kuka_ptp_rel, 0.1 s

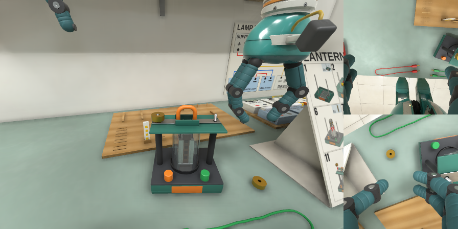R joints 110 77 -105 122 102 -69 -7, 376 -241 978, 0 0 -100, 38 93 0, 36, tips 0 -27 145, 12 26 147, -12 26 146. L joints 103 53 -66 92 -75 102 -27, 461 130 1121, 0 0 -100, 0 -100 0, 126, tips 0 75 145, 12 -74 147, -12 -74 147. Torso joints 486. Base. Head -16 24. Camera 197 -25 1077, 88 -25 -41, -27 -96 0

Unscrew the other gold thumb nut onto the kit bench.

R: PTP_REL {A1 0.88, A2 -1.89, A3 0.14, A4 -1.59, A5 1.31, A6 -0.50, A7 9.78}
R: GRIP(35.9)
L: PTP_REL {A1 -0.22, A2 -0.18, A3 -0.12, A4 -0.28, A5 -0.08, A6 -0.08, A7 -0.20}
